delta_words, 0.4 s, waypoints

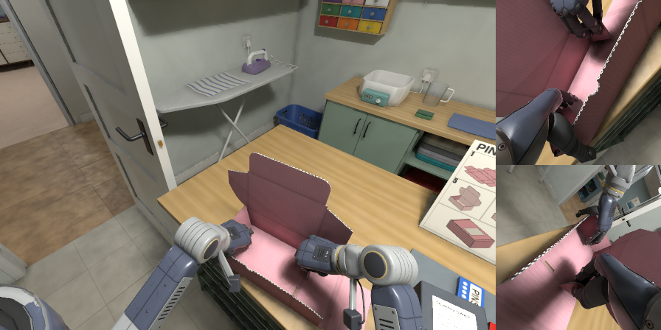R 160 592 289, 13 95 27, -89 -1 45, 0, tips 14 38 123, 21 50 125, 4 51 123, -13 52 122, -29 51 110. L -46 608 342, -23 96 17, -79 -8 -61, 96, tips 16 8 123, 21 -105 125, 4 -106 125, -13 -107 121, -25 -95 106. Base. Head 14 40. Camera 1489, 0 65 76, 100 0 0

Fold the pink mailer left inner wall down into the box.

R right 2 down 11 tipnear 1t505531484i498481490m501493497r501496498l501497499 L left 19 up 7 away 8 tipnear 4 cw 12 tipleft 4t499504501i500499500m500500500r500500501l498503501 B500500500
